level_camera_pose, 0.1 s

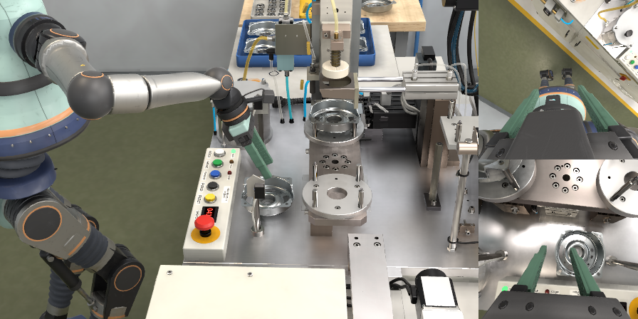R 14 860 1259, 42 91 -5, -8 -1 -100, 47. L -370 545 1667, 0 100 0, 64 0 -77, 80. Camera 926, -3 55 83, 100 5 0
R504715565542591495492499400047 L407636667500600500564500423080

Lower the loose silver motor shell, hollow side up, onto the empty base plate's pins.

R504719565542591495492499400024
